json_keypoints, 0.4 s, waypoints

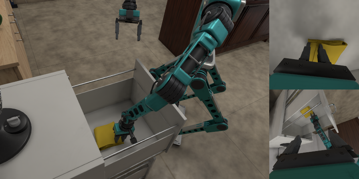R 395 173 809, -22 64 -74, -95 -32 0, 94. L 307 480 391, 15 10 -98, 82 55 18, 27. Camera 195 942 1326, 11 -66 -74, -95 -28 11
{"right": {"points": [421.1, 96.0, 897.4, 449.2, 190.9, 808.7, 341.2, 154.2, 808.6]}, "left": {"points": [289.3, 468.1, 509.4, 326.0, 493.2, 395.4, 287.4, 467.1, 387.1]}}

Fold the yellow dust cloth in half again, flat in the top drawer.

{"right": {"points": [421.4, 96.4, 897.4, 449.4, 191.2, 808.6, 341.5, 154.5, 808.5]}, "left": {"points": [280.4, 461.4, 505.3, 319.5, 487.7, 393.0, 285.6, 464.8, 383.7]}}
